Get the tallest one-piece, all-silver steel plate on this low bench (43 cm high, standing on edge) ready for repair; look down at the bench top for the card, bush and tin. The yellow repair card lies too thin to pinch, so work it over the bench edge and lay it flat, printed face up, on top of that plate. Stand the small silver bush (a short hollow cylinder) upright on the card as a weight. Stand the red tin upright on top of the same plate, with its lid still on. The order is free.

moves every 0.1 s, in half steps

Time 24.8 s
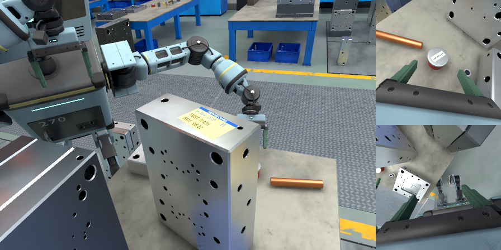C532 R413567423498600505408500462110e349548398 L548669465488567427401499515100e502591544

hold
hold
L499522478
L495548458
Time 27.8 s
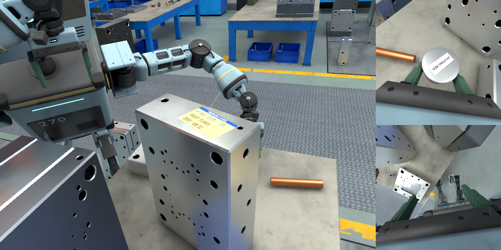C532 R413567423498600505408500462110e349548398 L542665450488567427401500517066e503593541

L476396484498502499500
L476396484500502500500
L472398482
L468400481e490488518
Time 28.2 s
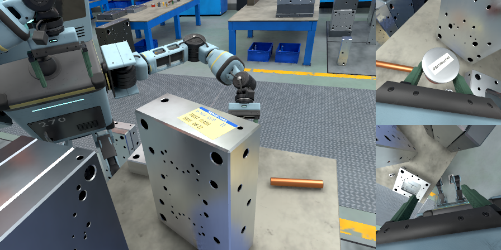C532 R413567423498600505408500462110e349548398 L537642446488567427402501518066e500588547

L467402479497502501500
L466400476
L460404474
L461404472
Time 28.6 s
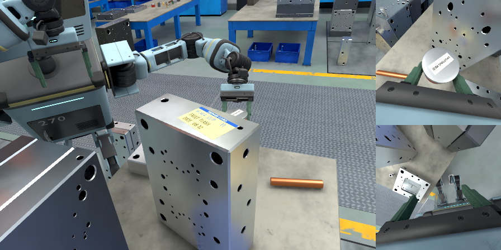C532 R413567423498600505408500462110e349548397 L529620441487567427402501519066e499586549

L459404470497500501500
L458404467497500503500
L456406467e520514465
L457406465497500501500e524520453
